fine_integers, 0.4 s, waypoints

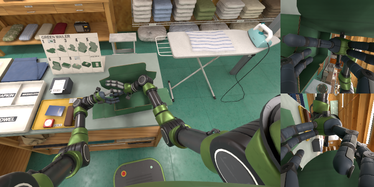R 597 80 148, 13 99 3, -2 -3 100, 123, tips 0 -69 146, 12 71 147, -12 71 147. L 559 38 121, 10 -95 -29, 4 -28 96, 74, tips 0 45 145, 12 -48 146, -12 -44 147. Base. Camera 96 -15 850, 52 -11 -85, -20 -98 0
59730,8048,14817,1204,21175,21810,12305,0,-6924,14645,1152,7090,14661,-1151,7091,14660,55913,3766,12121,18590,1036,679,7365,0,4494,14504,1151,-4752,14644,-1151,-4409,14677,0,0,0

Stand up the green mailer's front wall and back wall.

59730,8048,17317,1360,21159,21881,12610,0,-8524,13945,1152,7096,14630,-1152,7096,14630,56109,3726,10121,18609,866,699,8226,0,4517,14505,1151,-4552,14644,-1151,-6378,14344,0,-14,-1
